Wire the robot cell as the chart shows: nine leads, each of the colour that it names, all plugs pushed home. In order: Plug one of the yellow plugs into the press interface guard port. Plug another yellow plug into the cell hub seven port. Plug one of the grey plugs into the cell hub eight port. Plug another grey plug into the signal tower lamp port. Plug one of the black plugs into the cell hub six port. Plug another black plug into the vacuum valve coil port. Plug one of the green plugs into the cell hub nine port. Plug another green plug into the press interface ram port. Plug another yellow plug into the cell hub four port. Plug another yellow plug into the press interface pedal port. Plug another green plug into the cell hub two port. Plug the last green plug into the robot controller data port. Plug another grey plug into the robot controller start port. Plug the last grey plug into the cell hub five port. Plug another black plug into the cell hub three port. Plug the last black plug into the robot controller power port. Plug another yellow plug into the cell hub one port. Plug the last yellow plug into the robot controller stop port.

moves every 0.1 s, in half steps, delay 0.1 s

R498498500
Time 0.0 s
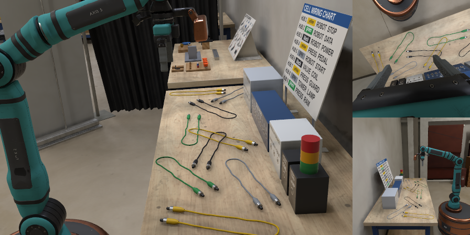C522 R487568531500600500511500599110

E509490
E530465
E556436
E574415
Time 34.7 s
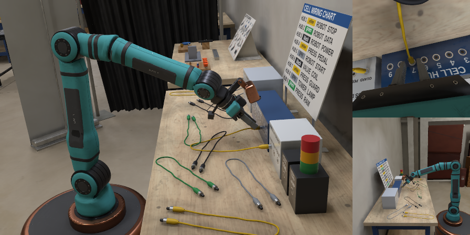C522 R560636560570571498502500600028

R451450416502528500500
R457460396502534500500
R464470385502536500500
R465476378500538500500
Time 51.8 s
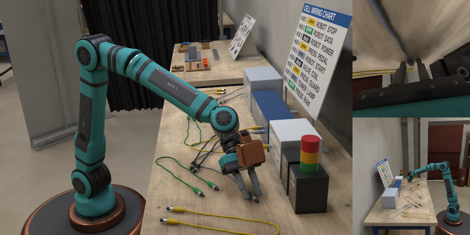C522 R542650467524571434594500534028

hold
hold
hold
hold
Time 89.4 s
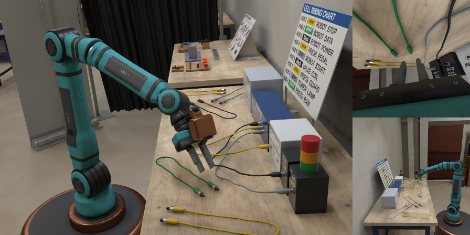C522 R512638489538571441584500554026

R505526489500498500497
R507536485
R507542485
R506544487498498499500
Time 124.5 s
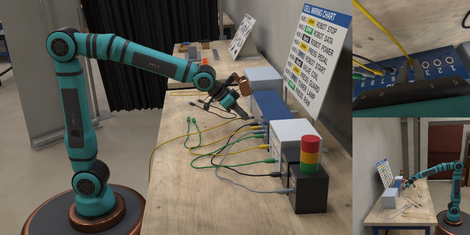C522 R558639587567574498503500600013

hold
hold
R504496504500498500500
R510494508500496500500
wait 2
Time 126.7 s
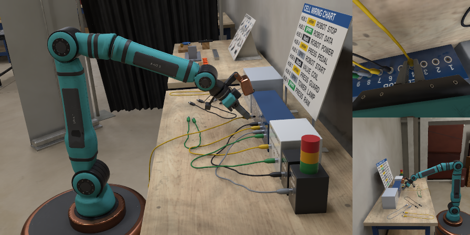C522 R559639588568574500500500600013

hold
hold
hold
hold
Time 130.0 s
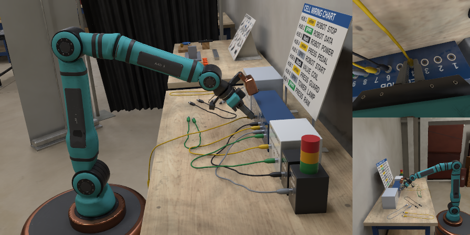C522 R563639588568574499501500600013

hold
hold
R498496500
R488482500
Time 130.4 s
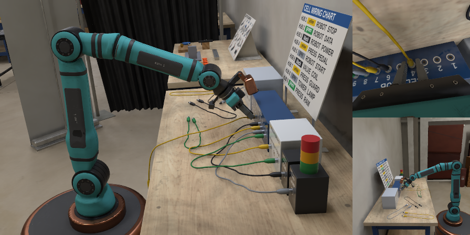C522 R563639588567574499501500600023

R476464498
R456446483500510498500
R444438463500522498500
R441444443500534498500
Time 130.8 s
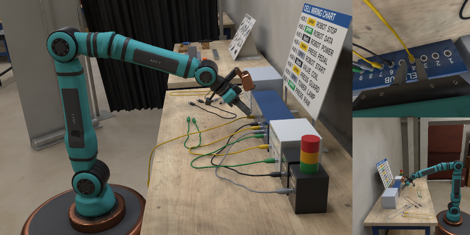C522 R559633586567574497504500600023

R448454431500540498500
R452464427500542498500
R450468423500544498500
R448468420500544498500
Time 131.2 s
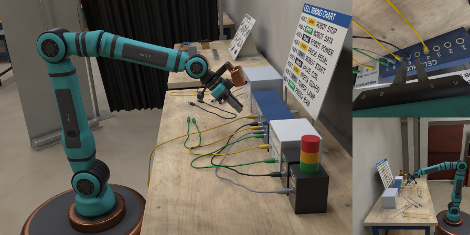C522 R550626575566573483525499597023

R450468417498544501500
R450468416497544499500
R452468416497546499500
R452472417497546499500
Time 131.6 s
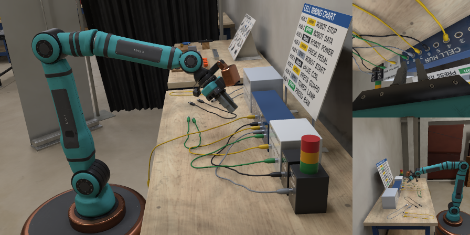C522 R541621562560573467549499587023

R455474417497546499500
R460480418497546500500
R465484421497544500500
R468490424500544500500
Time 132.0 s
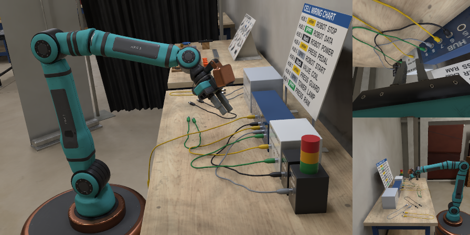C522 R534617548550572452570499572023

R468494424500544500500
R467496422499546502500
R466494422497546500500
R465494422497546501500
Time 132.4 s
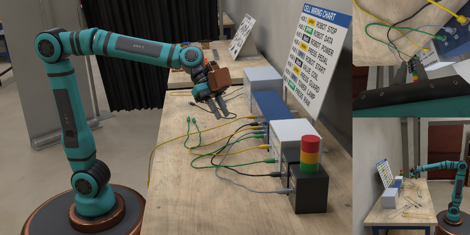C522 R529616535536572441585499552023

R464494425497544501500
R464496423497544501500
R464496423497544501500
R464496425498546499500
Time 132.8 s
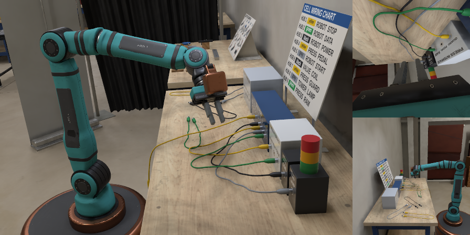C522 R523616522520572433596500529023

R464496426498546499500
R464494426498546502500
R461492425498544502500
R465494424498544502500
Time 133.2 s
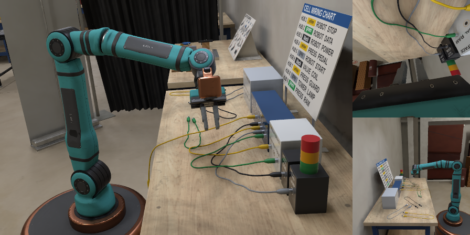C522 R517615509502571430600500503023

R466494426498544500500
R469508432498540500500
R474522443500532500500
R483536463500520502500
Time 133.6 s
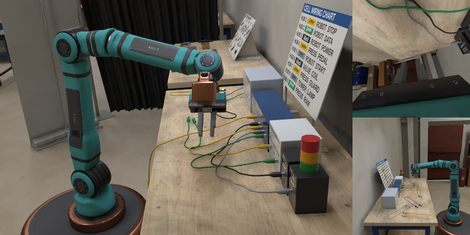C522 R512615497486571431598499479023

R489538480
R496528493
hold
hold
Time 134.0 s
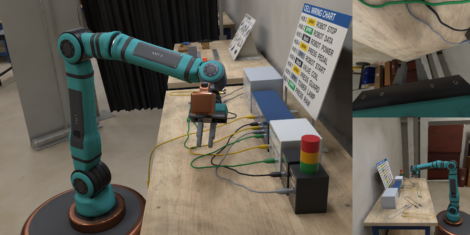C522 R510621493481571432596500473023

hold
hold
hold
R497498503
R497498505
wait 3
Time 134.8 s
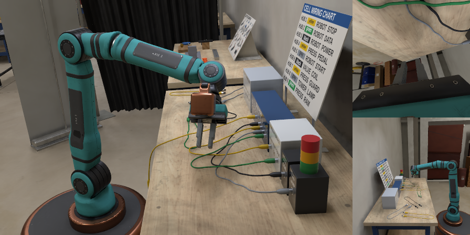C522 R510622493481571432596500473023

R500492523
R502486545499498498500
R505478577499494498500
R507474600499490498500
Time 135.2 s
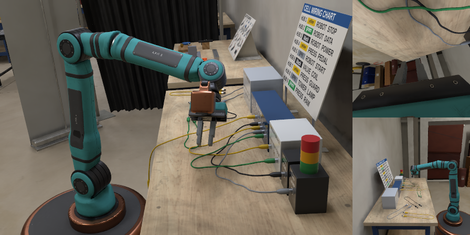C522 R510621496481571432596500473023

R507470612500490500500
R509468615500490500500
R511468617502490500500
R512468618502490500500
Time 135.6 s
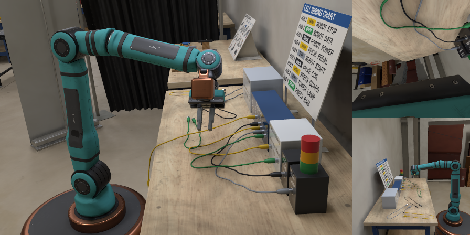C522 R512616516486571431598500479023

R514468620502490500500
R517468619502490500500
R516470613502490500500
R512476601502492500500
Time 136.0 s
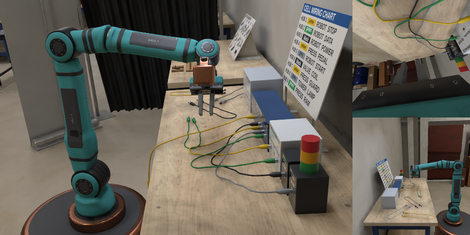C522 R515611536490571430599499485023

R508482580502494500500
R504486560502496500500
R502490534
R500494516
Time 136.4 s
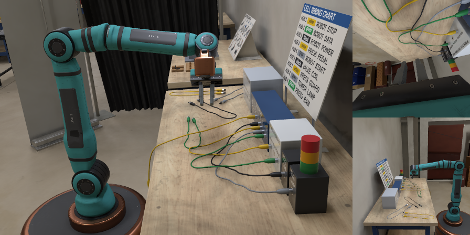C522 R517608549493571430599499489023

hold
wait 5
R498498498
hold
hold
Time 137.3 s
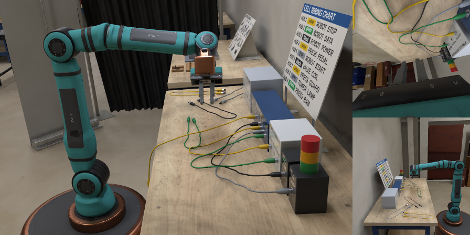C522 R517608550493572431599500489023

hold
R488502503500506500505
R476506505500514500500
R459514509502526500500
R447520514504534497500
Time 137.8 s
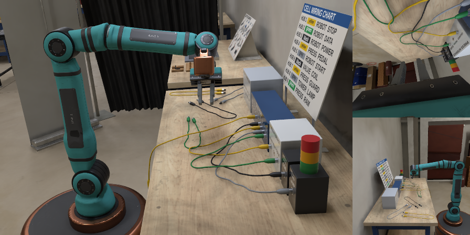C522 R515608550491572431599500486028

R438526517504540499500
R437530519504542499500
R436530517504544499500
R438532516506544498500
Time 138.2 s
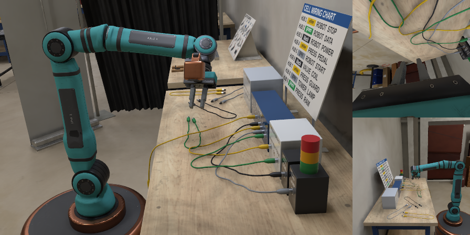C522 R506613552477573436594499466028

R436528517505544498500
R435526518505542497500
R436526518503542498500
R438528516504542499500
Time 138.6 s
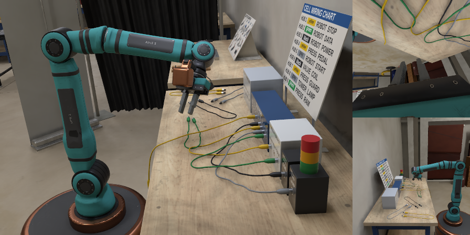C522 R496618555464575445582499443028

R440530517504544499500
R439532519503544497500
R439532521503544497500
R440534520504542495500
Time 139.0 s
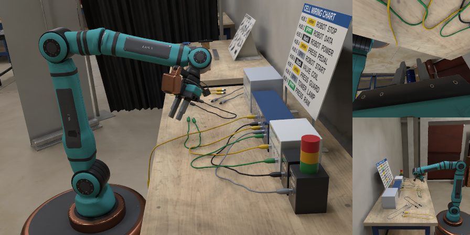C522 R486623558452577457566499425028

R442540516504536498500
R449548511502530497500
R462550505
R473544499501510498500
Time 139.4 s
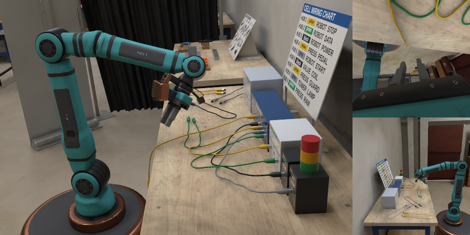C522 R476630561446578470548499412028

R486528497
hold
hold
hold
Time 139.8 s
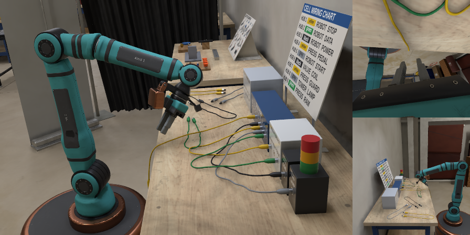C522 R473636560445579472544499410028

hold
R496506500500502500500
R492516498500504500500
R487530498500508500500
R484540497500512500500
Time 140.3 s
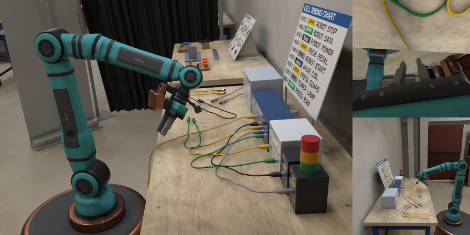C522 R472638560445579473543499410028

R484548497502512501500
R488550497500510500500
R494542498500506500500
R496530500
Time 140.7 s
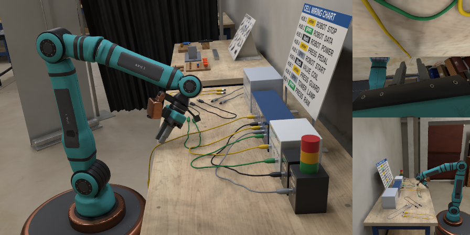C522 R470646560443579477537500407028

R498516499
hold
hold
hold
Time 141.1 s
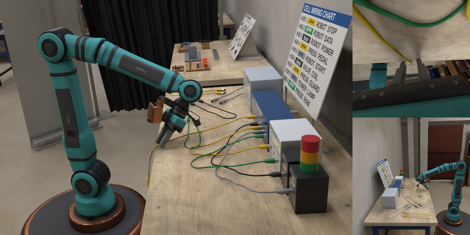C522 R470649559443579477536499407028

R497498501500500500472
hold
hold
hold
hold
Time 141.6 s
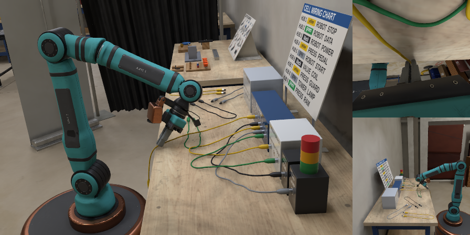C522 R470649560443579477536499407003

hold
hold
R507490505500498500500
R515480510
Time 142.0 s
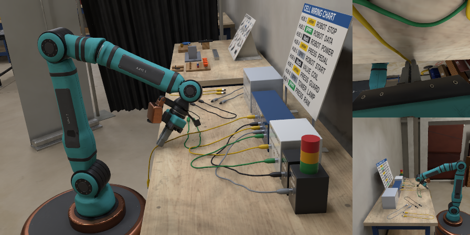C522 R470649560443579477536500407003

R530468518500494500500
R540462524500492500500
R548464530500490500500
R552470532500490500500
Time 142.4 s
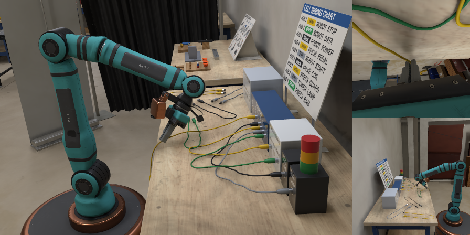C522 R473646561443579476538499408003

R555478535501490498500
R558482537501490498500
R556488540500488500500
R556490541500488500500
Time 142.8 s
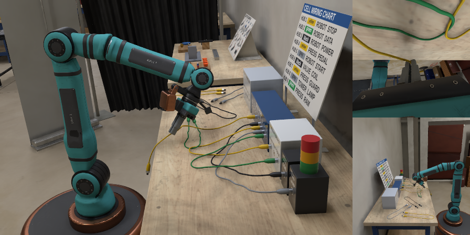C522 R484641568445579472544499410003

R554494539502488501500
R554494538503488499500
R554496539501488498500
R553498540500488500500
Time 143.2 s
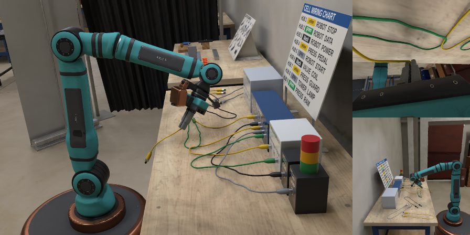C522 R493640574447579469551500414003

R551502543500488500500
R553506543500490500500
R552506544501490498500
R551506542501492498500
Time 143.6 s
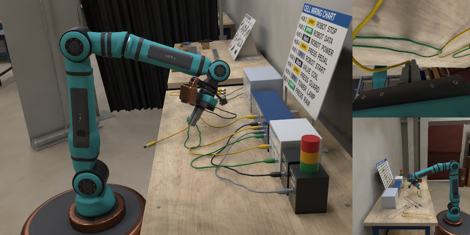C522 R501640580449579465556500417003

R551506543501492498500
R547510544500492500500
R548512546500492500500
R551514546500494500500
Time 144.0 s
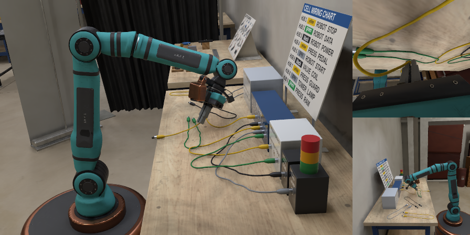C522 R512642588451579463560500420003

R547516541500494500500
R540514537
R529512528500496500500
R520506519
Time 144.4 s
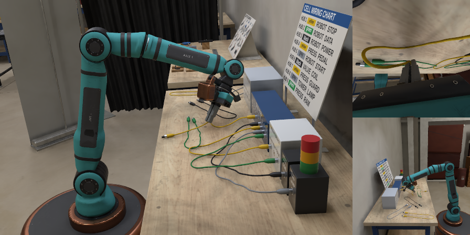C522 R520645596452579461563500423003

R512502510501498498500
hold
hold
hold
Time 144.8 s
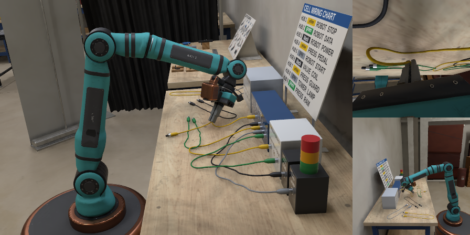C522 R523646598453579460564500423003

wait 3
R497498500500500500527
hold
hold
R498498499
hold
hold
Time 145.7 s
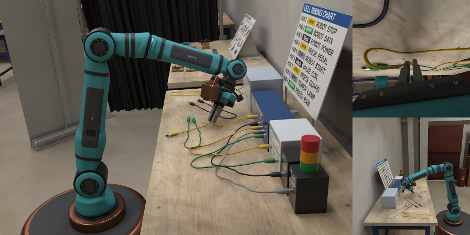C522 R523646598453579460564500423020

hold
hold
R494486498
R488466493
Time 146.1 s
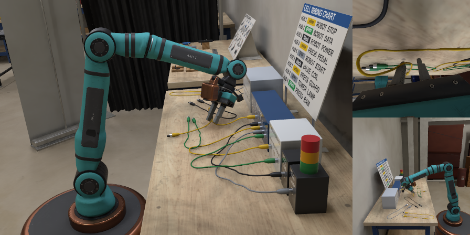C522 R523646598453579460564500423030

R466456485500502500500
R432460472499508502500
R403474461499512502500
R384488452497516503500
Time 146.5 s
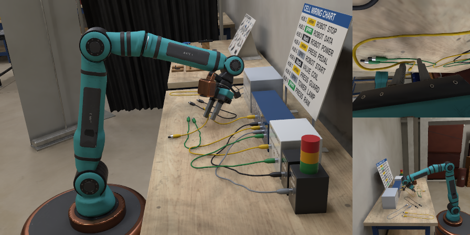C522 R518640596452579461563500423030

R379496454498518503500
R378502456498518503500
R390502465498516503500
R413500471498512503500
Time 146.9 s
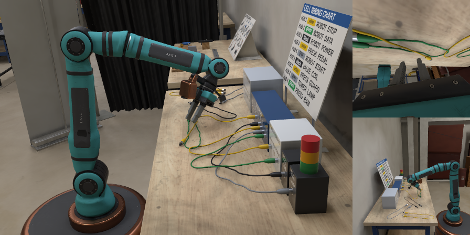C522 R499639589448578465555500417030

R443498481499508502500
R471498490499504502500
hold
hold
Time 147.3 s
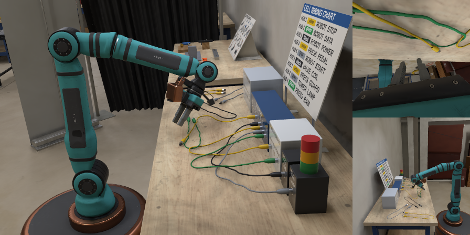C522 R487640585445577467551500414030

hold
R500498496500494500496
R503498488499486502500
R506500478499474502500
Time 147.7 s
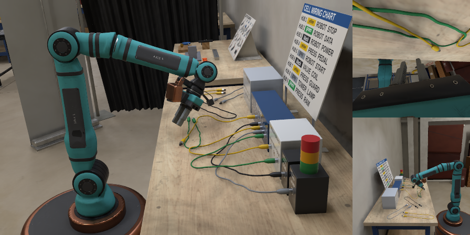C522 R487640584445576466552500415026

R508500472498466503500
R510502468496462502500
R509502464496460502500
R510502464496458502500
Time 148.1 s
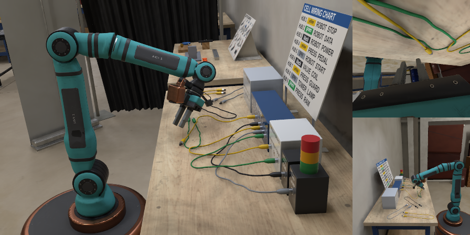C522 R489640580451575456567500426026

R510500463497458503500
R510500464497458503500
R512498464496460501500
R511498467496462501500
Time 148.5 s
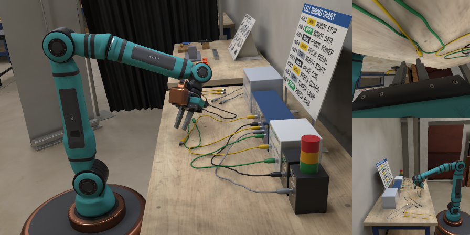C522 R491641573462573444583500444026

R511498472496466500500
R506498478498472501500
R504498485497480499500
hold
